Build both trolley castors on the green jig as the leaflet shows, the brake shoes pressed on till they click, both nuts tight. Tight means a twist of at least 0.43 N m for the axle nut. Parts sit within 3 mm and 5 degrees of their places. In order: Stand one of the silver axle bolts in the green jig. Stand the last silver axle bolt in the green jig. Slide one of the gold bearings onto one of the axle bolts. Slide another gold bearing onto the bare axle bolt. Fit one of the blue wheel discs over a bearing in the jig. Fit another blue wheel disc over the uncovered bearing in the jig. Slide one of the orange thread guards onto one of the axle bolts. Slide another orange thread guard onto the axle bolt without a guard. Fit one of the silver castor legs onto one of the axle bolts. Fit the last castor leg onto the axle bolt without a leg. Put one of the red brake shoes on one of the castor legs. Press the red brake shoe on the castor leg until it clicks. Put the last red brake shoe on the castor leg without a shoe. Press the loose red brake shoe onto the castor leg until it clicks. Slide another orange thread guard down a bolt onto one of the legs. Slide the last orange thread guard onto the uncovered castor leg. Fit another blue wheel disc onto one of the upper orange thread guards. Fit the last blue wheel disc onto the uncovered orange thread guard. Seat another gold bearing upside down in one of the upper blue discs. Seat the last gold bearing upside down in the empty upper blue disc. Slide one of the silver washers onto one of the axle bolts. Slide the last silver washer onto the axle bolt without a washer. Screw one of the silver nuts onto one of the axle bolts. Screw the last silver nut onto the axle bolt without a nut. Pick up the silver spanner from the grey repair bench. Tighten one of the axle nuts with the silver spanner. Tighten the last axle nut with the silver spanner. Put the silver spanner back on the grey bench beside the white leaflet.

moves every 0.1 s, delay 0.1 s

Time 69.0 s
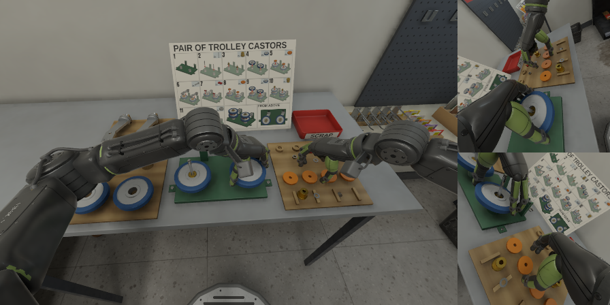C548 R558610335498600502444498583056t515511625i524582625m507583626r490540566l479539560e627565262 L512606332502600499417502444096t515509624i521398625m504399625r487403622l472403606e417578308 E500548

L499501499t500501500i500499500m500499500r500499500l500499500
Lt500502500i500496499m500496500r500496500l500497499
Lt500503499i500494498m500495500l500496498
Lt500508496i500488495m500490497r500487497l500489493
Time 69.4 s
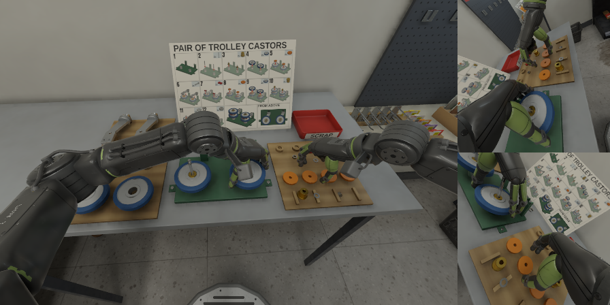C548 R558610335498600502444498583056t515511625i524582625m507583626r490540566l479539560e627565262 L512608332502600499417502444096t515513623i521396625m504396625r487400622l472401605e417580308 E500548

Lt500508496i500492496r500488497l500491494
Lt500504498l500493495
Li500501499r500497499l499494496
Lt500498501i500499499r500499499
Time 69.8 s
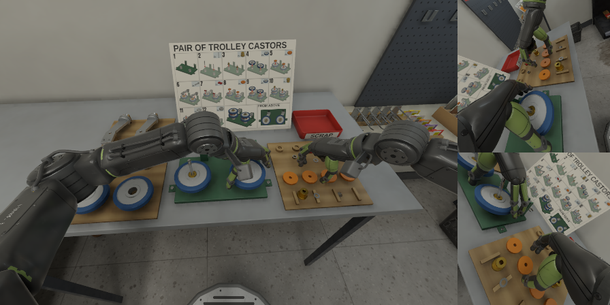C548 R558610335498600502444498583056t515511625i524582625m507583626r490540566l479539560e627565262 L512608332502600499417502444096t515519620i521390623m504388622r487388619l473393601e417580308 E500548

Lt500499500i500497498l499497498
hold
Ll500501501
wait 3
L499486499
L499473499
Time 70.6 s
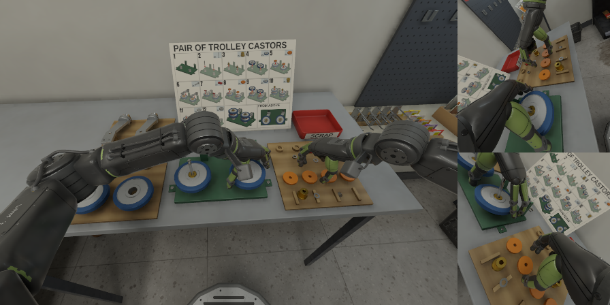C548 R558610335498600502444498583056t515511625i524582625m507583626r490540566l479539560e627565262 L512608332502600499417502444096t515518620i521392623m504388622r487387618l472390599e417580308 E500548

L499463499
L499460499
L499464499
L499472499
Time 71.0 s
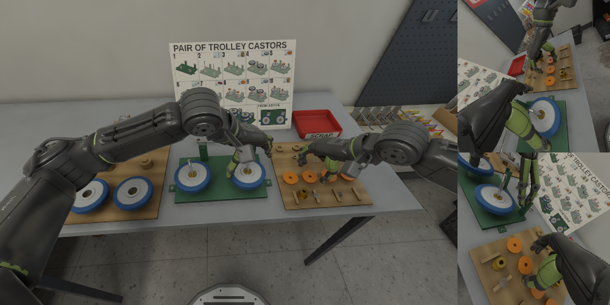C548 R558610335498600502444498583056t515511625i524582625m507583626r490540566l479539560e627565262 L512594332503600499417502444096t515518620i521392623m504388622r487387618l472390599e419572311 E500548

L499483499
hold
hold
hold
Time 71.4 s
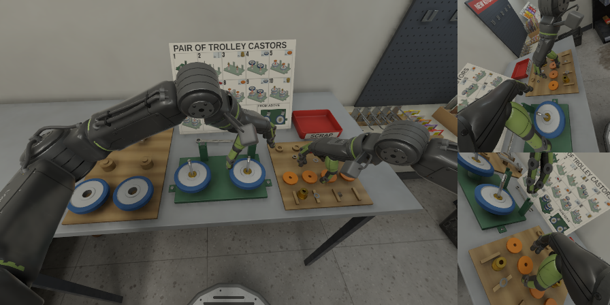C548 R558610335498600502444498583056t515511625i524582625m507583626r490540566l479539560e627565262 L512586332503600499417502444096t515518620i521392623m504388622r487387618l472390599e420568312 E500548

Li501496498
Lt500499501i501497499m501501501r500509502
Lt500497502i502500500m501503501r500540499l502522508
Lt500494503i502502501m502505502r502566474l505556501
Li502503501m502505502r502555453l507566473
Lr503526453l505541455
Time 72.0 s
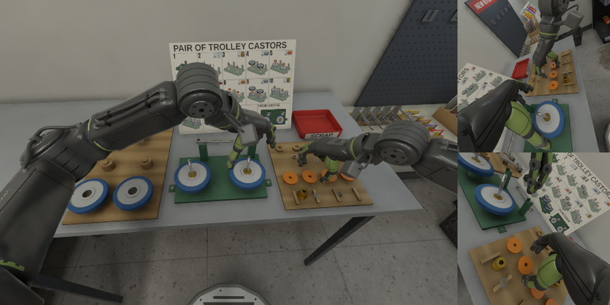C548 R558610335498600502444498583056t515511625i524582625m507583626r490540566l479539560e627565262 L512586332503600499417502444096t515515622i523392623m505391624r487433614l474420607e420568312 E500548

Ll502513464
Ll500501487
Ll501500498
Lr500500499l501500498
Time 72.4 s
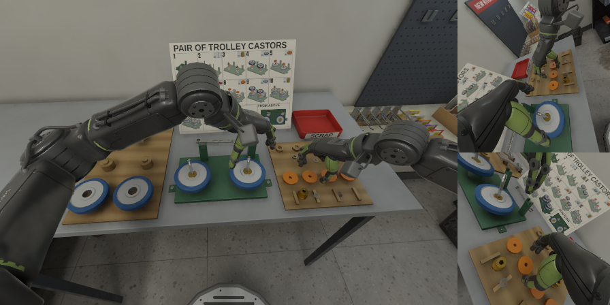C548 R558610335498600502444498583056t515511625i524582625m507583626r490540566l479539560e627565262 L512586332503600499417502444096t515512623i524394624m506394625r490459567l479461562e420568312 E500548

Ll500499497
Ll500500498
Ll500500499
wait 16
R499505499500500499500 L492501504500495500500t500490501i500508501m500507500e492498498
R498512498 L483503510500489500500t500484501i500516501m500513500
R498514498 L472505517500481500500t500485501i500515501m500513500
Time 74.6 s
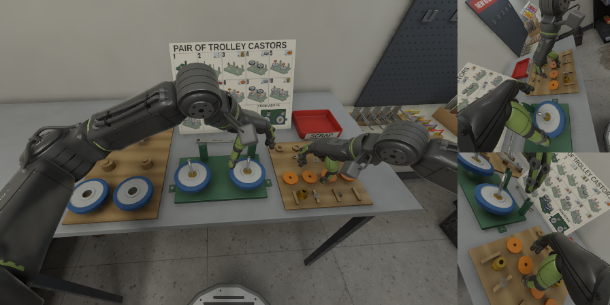C548 R558611335499600502444498583056t515511625i524582625m507583626r490540566l479539560e627565262 L511587332503600499419502442096t515509624i524397625m507396625r490459566l478461560e419568312 E500548

R498512498t500506500i500495500m500494500 L465507521500475500500t500488500i500512500m500513500
R499506499 L462507523501473500500t500486500i500512500m500512500
R499501499t500506500i500495500m500494500 L462507523501473500500t500488500i500512500m500512500
Rt500504500i500495500m500494500 L462508523500472500500t500495500i500505500m500510500
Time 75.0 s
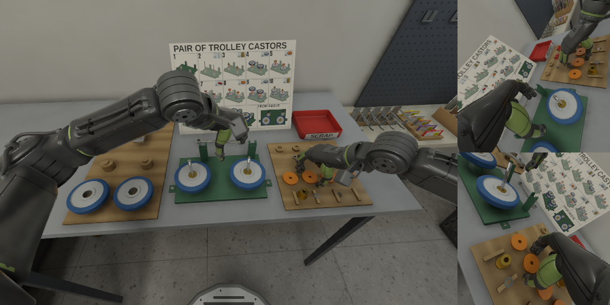C548 R557617335499600502444498583047t515516625i524578625m507578626r490540566l479539560e627567262 L497590342503600501442502418060t515490624i524416625m506414625r490459566l478461560e411569309 E500548

Rt500504500i500495500m500494500 L462507523500472501500t500497500i500503500m500505500
Rt500504500i500495500m500494500 L461507524500472501500t500500499m499500500
Rt500499500i500495500m500499499 L461508524500472501500t500495500i500505500m500501500r500500498l501499498
Ri500498500 L462508524500472501500t500499500i500501500r500501500l501500500e493499497
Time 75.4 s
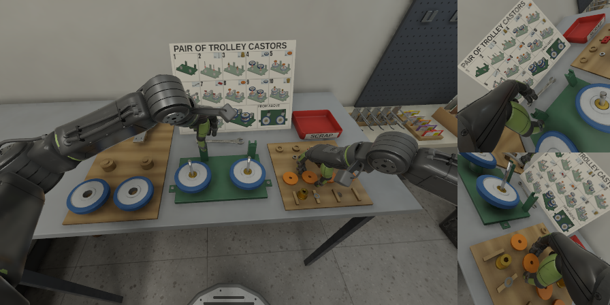C548 R558617335499600502444498583039t515518625i524572625m507573626r490540566l479539560e627567262 L481593352502600502481502402046t515483624i524423625m506422625r490459566l478461560e405570305 E500548

Rt500506499m500496499 L462507524500473500500t500495500i500503500m500504500r500500499l500500499
Rt501510498m500495499r500500498l501501498 L462507524500473500500t500501500i500498500m500501500r500500501l500500501
Rt500508499r500500497l501500497 L462507524500472501500t500502500
Rt500507499i499498499r500500497l501500497 L462508524500472501500i500498500
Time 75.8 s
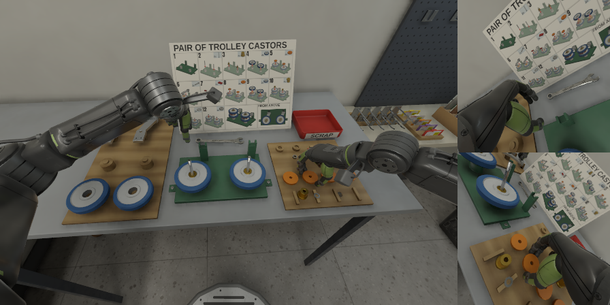C548 R558616335499600502444498583038t515519624i524572626m507572626r490540565l479539559e627567262 L465596363501600502522501403040t515480624i524426625m506425625r490460565l479461559e403570304 E500548

Rr500500497l500500497 L462508524500472501500
Rr500500497 L462508524500472501500
Rr500501498l500501498 L462507524500472500500e509496506
L462507524500473500500
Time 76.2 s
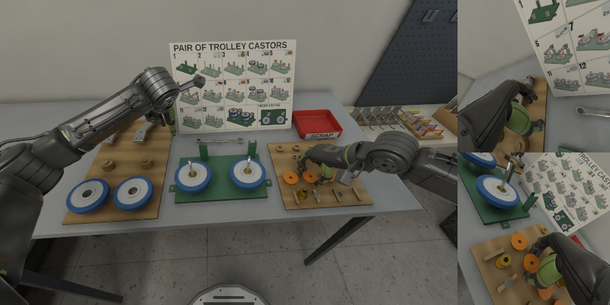C548 R558616335499600502444498583038t515519624i523572625m507572626r490540561l479539555e627567262 L448600374500600501561501421044t515482624i524424625m506424625r490460566l479461560e405571305 E500548

L462507525500473501500
Rr500501499l500501499 L464507524500473501500
L466506522501475500500
L474505516501482500500
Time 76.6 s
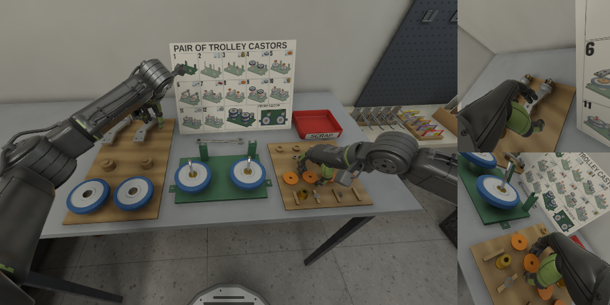C548 R558616335499600502444498583038t515519624i523572625m507572626r490541560l479540554e627567262 L432604384499600500588501452044t515483624i524424625m506424625r490460566l479461560e412569309 E500548

L483503510500488501500
L492500504
L498499501501498500500
L499499499501500500500
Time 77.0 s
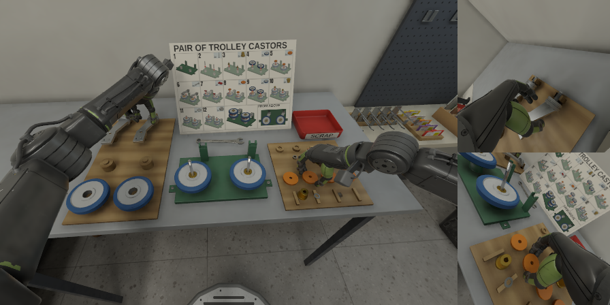C548 R558616335499600502444498583038t515519624i523572625m507572626r490541559l479541553e627567262 L424606389499600500595501470044t515483624i524424625m506424625r490460566l479461560e418567312 E500548

hold
hold
hold
R499490499
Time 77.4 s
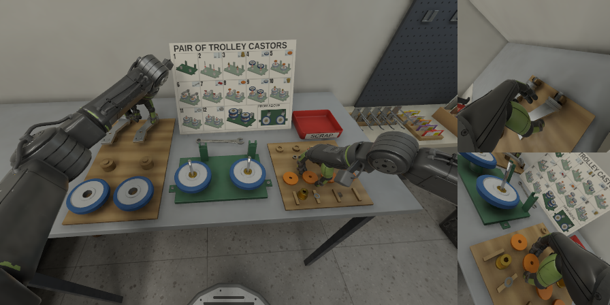C548 R558616335499600502444498583038t515519624i523572625m507572626r490541559l479541553e627567262 L424606390499600500595501470044t515483624i524424625m506424625r490460566l479461560e417567312 E500548

R499478499
R495462499500498500500
R489449498500496500500
R478446497500492500500
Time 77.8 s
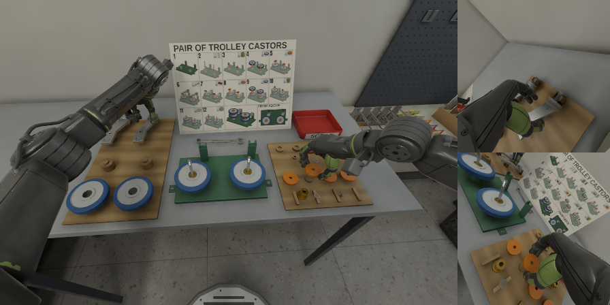C548 R556605335499600502443498582038t515519624i523572625m507572626r490541559l479541553e627565263 L424606390499600500595501470044t515483624i524424625m506424625r490460566l479461560e417567312 E500548

R467452497499489500500i500498500m499494498r499501499e487495534
R457463497499485500500t500508499l500500499
R450474496500482500500i500497500r500501498
R446485495500481500500
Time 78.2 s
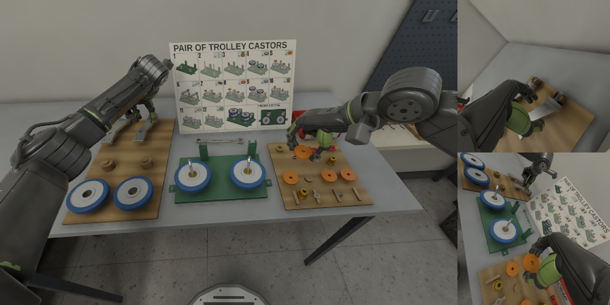C548 R541586334499600501428498570038t515519624i524571625m506572625r490542558l478541553e622562276 L424606390499600500595501470044t515483624i524424625m506424625r490460566l479461560e417567312 E500548

R445492495500481500500l500500499
R444497495500480500500
R444498495500480501500
R444499495500480501500
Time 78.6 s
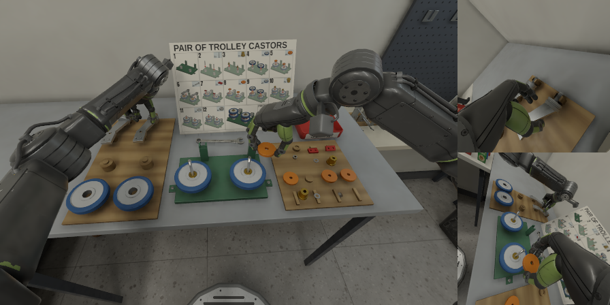C548 R518584332498600500411499546038t515519624i524571625m506572625r490542557l478541552e607564294 L424606390499600500595501470044t515483624i524424625m506424625r490460566l479461560e417567311 E500548

R445499495500480501500t500510498e456499530
R445498495501480500500r499501499l500501499
R445498495501481500500
R447499494500481501500t500509499m500494498
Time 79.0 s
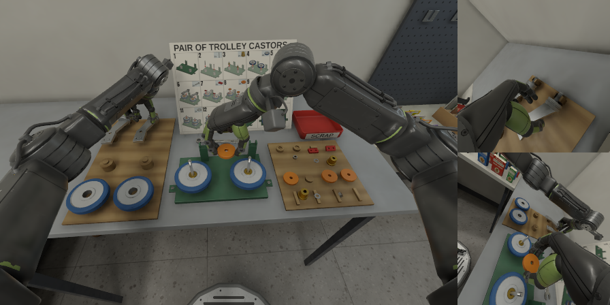C548 R494583330498600500401498517037t515519624i524571625m506572625r490543556l478542551e588564308 L424606389499600500595501470044t515483624i524424625m506424625r490460566l479461560e418567311 E500548

R451500495500482501500
R465503496500487501500
R480507497500493501500
R493506498
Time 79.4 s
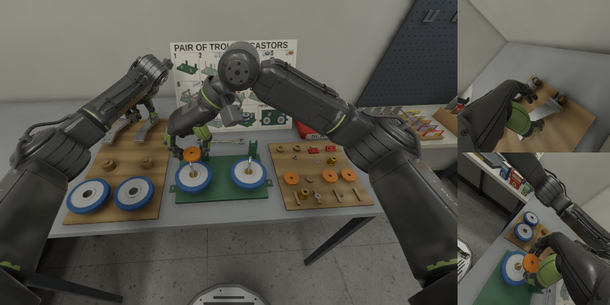C548 R476585329498600499400498495037t515519624i524571625m506572625r489543556l478542551e568564314 L425606389499600500595501470044t515483624i524424625m506424625r490460566l479461560e418567311 E500548

R499503499
R501502499501500500500
hold
R501500499
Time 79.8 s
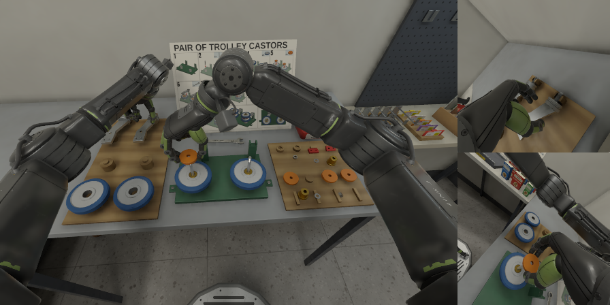C548 R474587329498600499400498493037t515519624i524571625m506572625r489543556l478542551e566565315 L424606389499600500595501470044t515483624i524424625m506424625r490460566l479461560e418567311 E500548

R501500499
hold
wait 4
R502499499
hold
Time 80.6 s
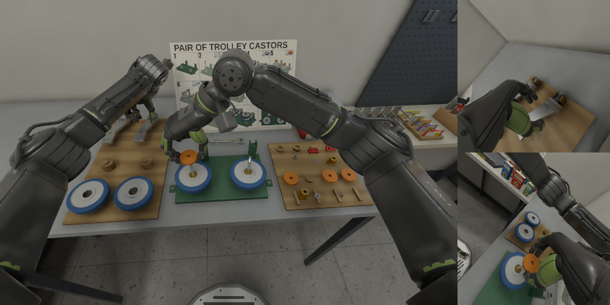C548 R474587329498600499400498493037t515519624i524571625m506572625r489543556l478542551e566565315 L424606389499600500595501470044t515483624i524424625m506424625r490460566l479461560e418567311 E500548

hold
hold
R501501498
R501502498
R501503499
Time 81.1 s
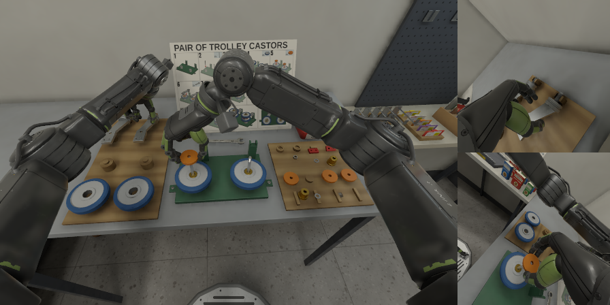C548 R474587329498600499400498493037t515519624i524571625m506572625r489543556l478542551e567566314 L424606389499600500595501470044t515483624i524424625m506424625r490460566l479461560e418567311 E500548

R501504499
R501504499
R501503499
R501502499
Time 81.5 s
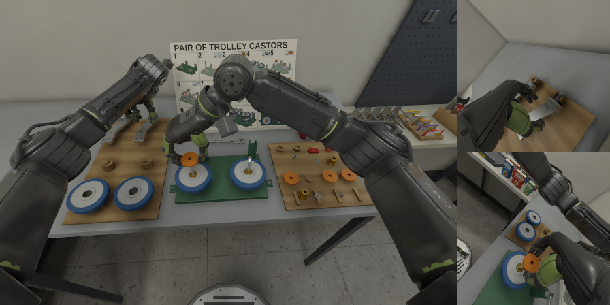C548 R474589329498600499400498493037t515519624i524571625m506572625r489543556l478542551e567567314 L424606389499600500595501470044t515483624i524424625m506424625r490460566l479461560e418567311 E500548

hold
hold
Rt499509498i500497499
hold
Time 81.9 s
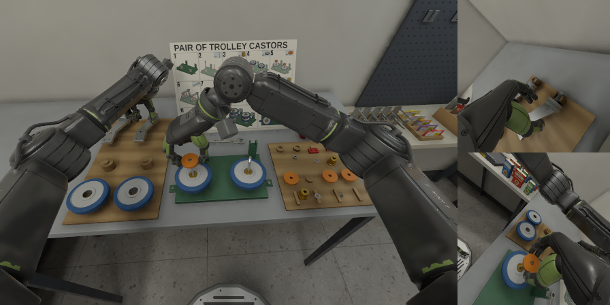C548 R474590329498600499400498493037t515519624i524571625m506572625r489543556l478542551e567567314 L424606389499600500595501470044t515483624i524424625m506424625r490460566l479461560e418567311 E500548

hold
R501507499
R501516499
R501523499
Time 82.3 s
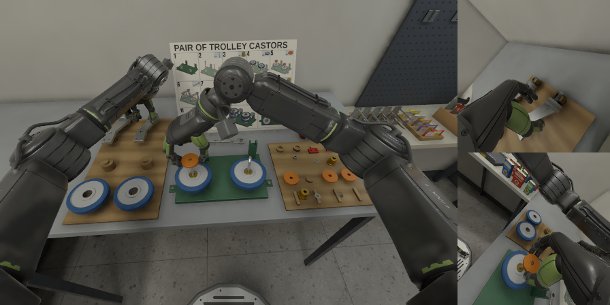C548 R474591329498600499400498493037t514519624i524571625m506572625r489543556l478542551e567568314 L424606389499600500595501470044t515483624i524424625m506424625r490460566l479461560e418567311 E500548

R500525499
R501521498
R501514499t501507500m500495499
R501506499t500502500i500499500m500498500
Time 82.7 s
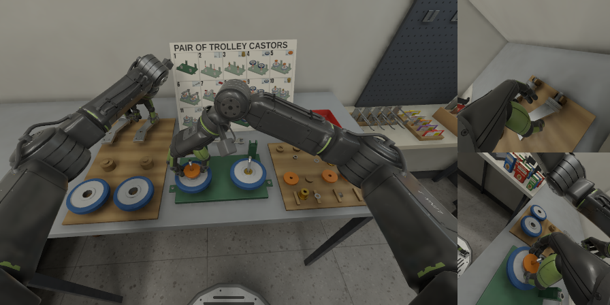C548 R474601328498600499400498493037t514519624i524571625m506572625r489543556l478542551e568574312 L424606389499600500595501470044t515483624i524424625m506424625r490460566l479461560e418567311 E500548

Rt500499500i500501500m500501500
Rt500497500i500504500m500503500
Rt500495500i500506500m500505500
Rt501494500i500508500m500508500r500498503l501498502
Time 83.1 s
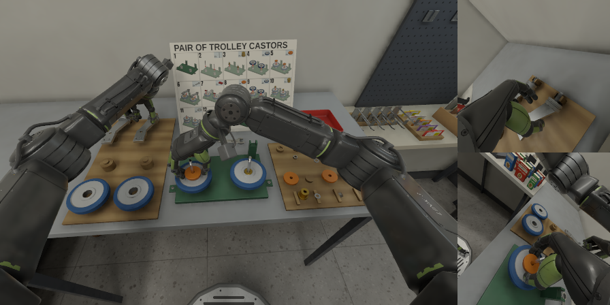C548 R474603329498600499400498493041t514517624i524572625m506573625r489543556l478542551e568575312 L424606389499600500595501470044t515483624i524424625m506424625r490460566l479461560e418567311 E500548

Rt501494500r500499503l500499503
Rr500498506l501498505
Rt500499500r500499504l501499503
Rt500501500l501498503
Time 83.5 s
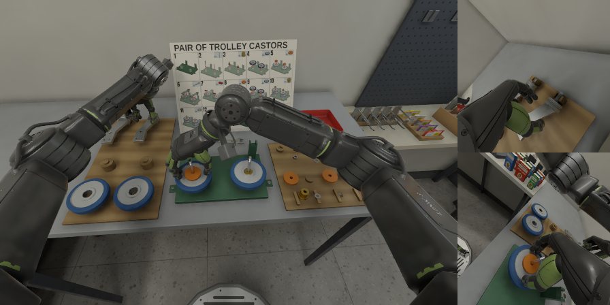C548 R474603329498600499400498493055t515510624i524580625m506581625r490541560l478540554e568575312 L424606389499600500595501470044t515483624i524424625m506424625r490460566l479461560e418567311 E500548

Rr500500502l501499503
Rl500500502
Rt500501500r500500502l500500502
R500498499r500500502
R500489499
R501479499t500501500
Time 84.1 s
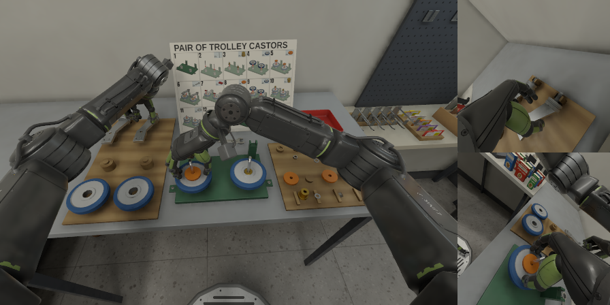C548 R474603329498600499400498493054t515511624i524580625m506581625r490541565l478538559e568575312 L424606389499600500595501470044t515483624i524424625m506424625r490460566l479461560e418567311 E500548

R501471498e499483505
R501468498t500501500e499481505
R504468499t500501500e499482504
R509472500t500499500i500502500m500501500e504486502
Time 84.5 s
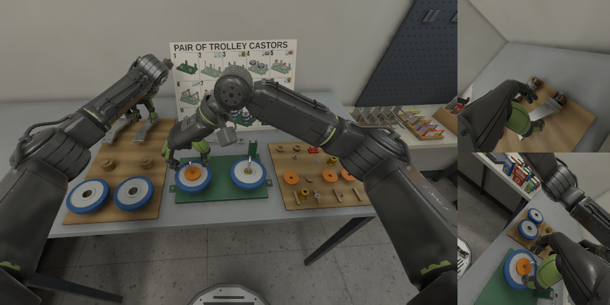C548 R474592328498600500400498493054t515512624i524580625m506581625r490541565l478538559e567568314 L424606389499600500595501470044t515483624i524424625m506424625r490460566l479461560e418567311 E500548

R528481501499502500500t500499500e521493497
R547491502499504500500e539501490
R560495503500504500500e550505483
R563498503500504500500e550504479
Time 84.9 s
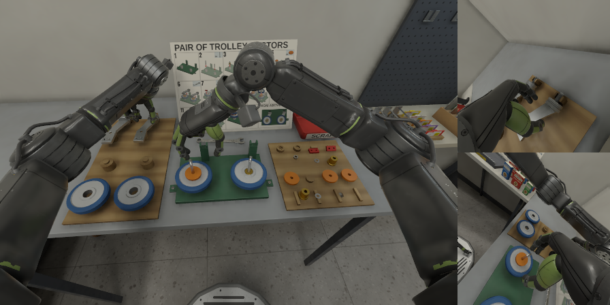C548 R486584329498600499400498496055t515511624i524582625m506582625r490541565l478538559e577565312 L425606389499600500595501470044t515483624i524424625m506424625r490460566l479461560e418567311 E500548

R564499503500504500500
R563499503500504500500
R562502503500505499500
R561509504500505499500
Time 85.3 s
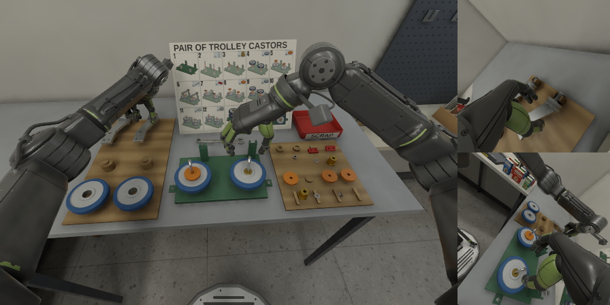C548 R512584331497600500400497503055t515511624i524582625m506582625r490541566l478538559e598566301 L424606389499600500595501470044t515483624i524424625m506424625r490460566l479461560e417567311 E500548

R558520503500504500500
R551531503499503500500
R537543502499502499500e520511471
R523548502500502499500e513510478
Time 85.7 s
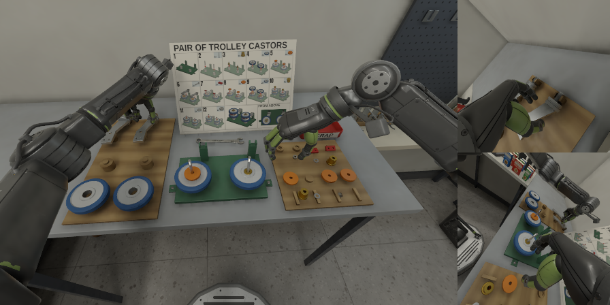C548 R537592333497600500400497509055t515511624i524582625m506582625r490541566l478538559e613570286 L424606389499600500595501470044t515483624i524424625m506424625r490460566l479461560e417567311 E500548

R511540500
R504526499
R500512499
R499503499
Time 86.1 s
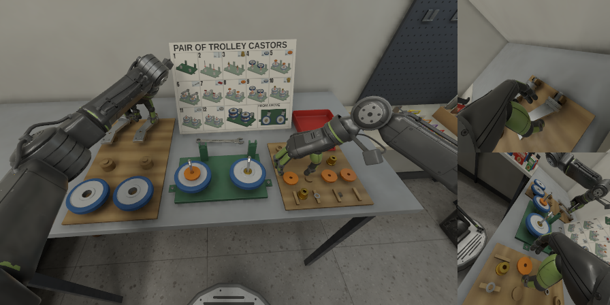C548 R544609333498600500401498511055t515511624i524582625m506582625r490541566l478538559e617573278 L424606390499600500595501470044t515483624i524424625m506424625r490460566l479461560e417567311 E500548

hold
R499499499
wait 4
R499499500
R498499500
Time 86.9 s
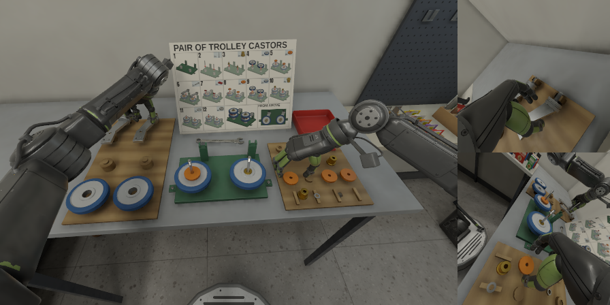C548 R544610333498600500401498511055t515511624i524582625m506582625r490541566l478538559e617574278 L424606390499600500595501470044t515483624i524424625m506424625r490460566l479461560e417567311 E500548

hold
hold
R500498498
R500499498
R500505499
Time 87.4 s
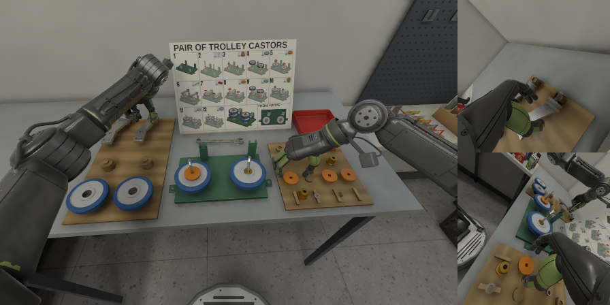C548 R543610333498600500401498511055t515511624i524582625m506582625r490541566l478538559e617574279 L424606390499600500595501470044t515483624i524424625m506424625r490460566l479461560e417567311 E500548

R500511499
R500513499
R500512499
R499506499
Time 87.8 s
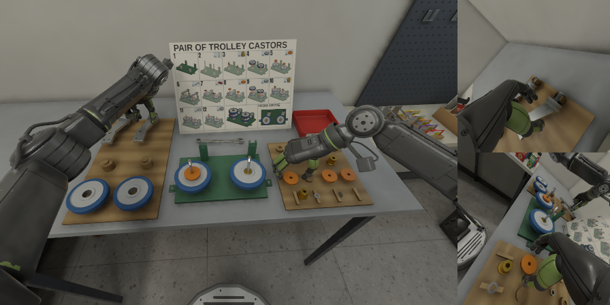C548 R544614333498600500401498511055t515511624i524582625m506582625r490541566l478538559e617575278 L424606390499600500595501470044t515483624i524424625m506424625r490460566l479461560e417567311 E500548

R499501499
hold
Rt500505500i500495500m500495500
hold
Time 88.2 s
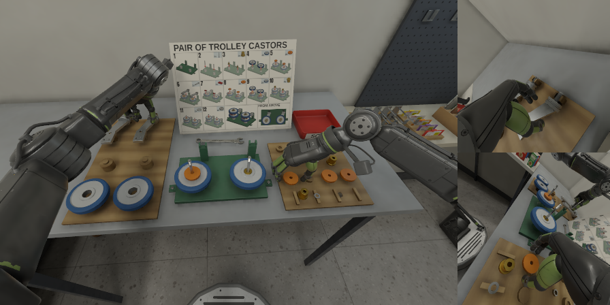C548 R544616333498600500401498511055t515511624i524582625m506582625r490541566l478538559e617576278 L424606390499600500595501470044t515483624i524424625m506424625r490460566l479461560e417567311 E500548

Rt500505500i500495500m500495500
Rt500504500i500495500m500495500
Rt500504500m500495500
Rt500504500i500496500m500495500
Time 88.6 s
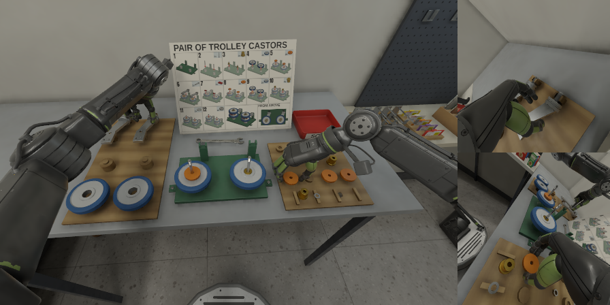C548 R543616333498600500401498511042t515518624i524574625m506575625r490541566l478538559e617576278 L424606390499600500595501470044t515483624i524424625m506424625r490460566l479461560e417567311 E500548

Rt500504500i500496500m500498500
Rt500499500i500496501m500500499
Rt500501500i500501501m500499500
Rt500506499i499499499m500496499l501501500
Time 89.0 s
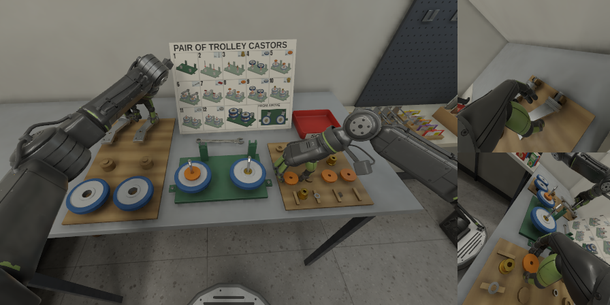C548 R543616333498600500401498511039t515518625i524571626m506573625r490541566l478538559e617576278 L424606390499600500595501470044t515483624i524424625m506424625r490460566l479461560e417567311 E500548

Rt501511498i499497499m500495499r500500497l501501498
hold
Rt500509499m500494499r500500497l501500497
R499498499i500496499r500500497
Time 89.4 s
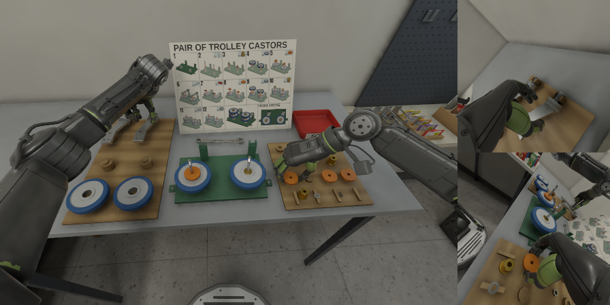C548 R543616333498600500401498511037t516520624i524572625m506573625r490541563l479539557e617576278 L424606390499600500595501470044t515483624i524424625m506424625r490460566l479461560e417567311 E500548

R499491499l501500498
R498481499r500500497l500500498
R492466499500499500500
R484455498500497500500r500501497l500500498
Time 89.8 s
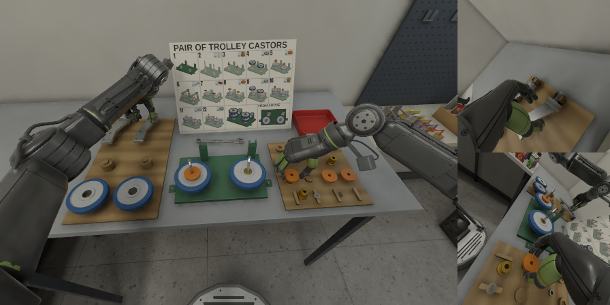C548 R543611333498600500401498511037t515519625i524571625m506572626r490541560l479539554e617575278 L424606390499600500595501470044t515483624i524424625m506424625r490460566l479461560e417567311 E500548

R472453497500495500500
R462457496500494500500m500495498r500501498l500501498
R455461496500494500500
R454465496500493500500
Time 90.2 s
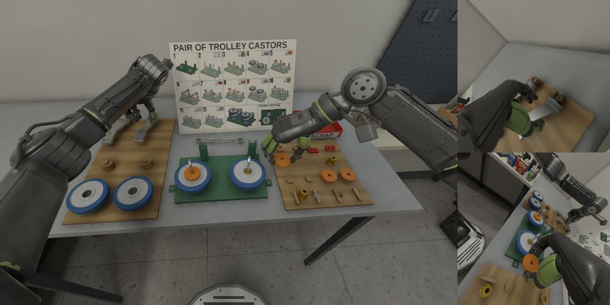C548 R530592333498600500400498503037t515519625i524571625m506572625r490542557l478540552e610571289 L424606390499600500595501470044t515483624i524424625m506424625r490460566l479461560e417567311 E500548

R457474496500493500500r500501499l500501499e469487530
R464485496500494500500
R477499497
R489510498500499501500
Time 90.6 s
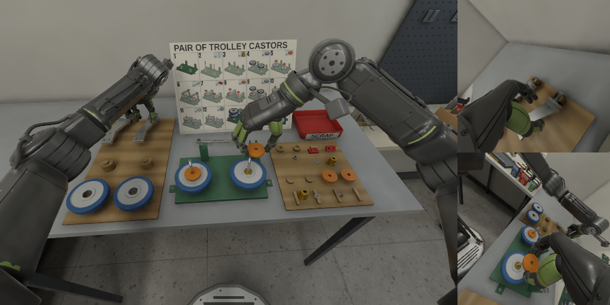C548 R513583331498600499400498494037t515519625i524571625m506572625r490542556l478541551e598566302 L424606389499600500595501470044t515483624i524424625m506424625r490460566l479461560e418567311 E500548

R497510498
R500505499
R500502499
R500501499
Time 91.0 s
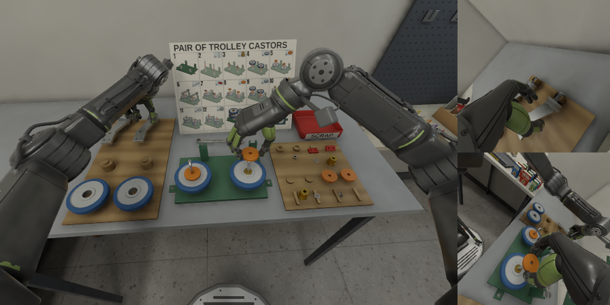C548 R511587331497600499400497493037t515519625i524571625m506572625r490543556l478541551e596568302 L424606389499600500595501470044t515483624i524424625m506424625r490460566l479461560e417567311 E500548

hold
hold
R500500499
hold
hold
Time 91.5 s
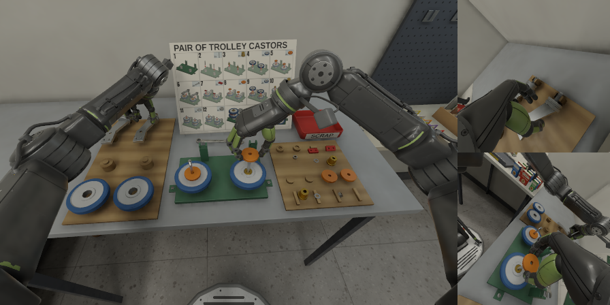C548 R511587331497600499400497494037t515519625i524571625m506572625r490543556l478541551e596568302 L424606389499600500595501470044t515483624i524424625m506424625r490460566l479461560e418567311 E500548

hold
R500500499
R501502500501500499500
R501503500
R500504499
R500504499
